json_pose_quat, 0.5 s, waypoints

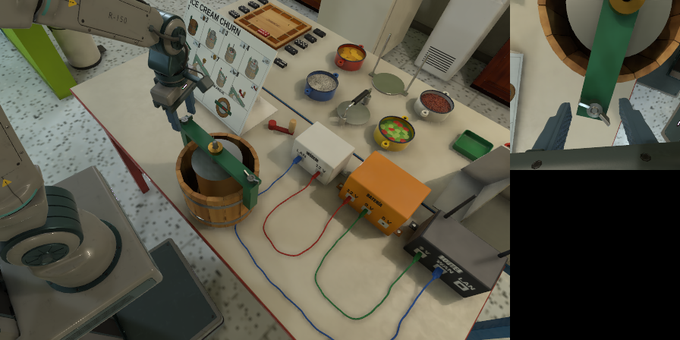R 405 115 245, 1 -1 -100, -90 -44 0, 54. Base. Camera 220 -376 786, 36 41 -84, 79 -61 4
{"arm": {"position": [0.405, 0.115, 0.245], "rotation": [0.002, 0.848, -0.529, 0.006], "gripper": 0.054}, "base": [0.000, 0.000, 0.000]}

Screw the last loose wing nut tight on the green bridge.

{"arm": {"position": [0.406, 0.116, 0.245], "rotation": [0.002, 0.839, -0.544, 0.006], "gripper": 0.000}}
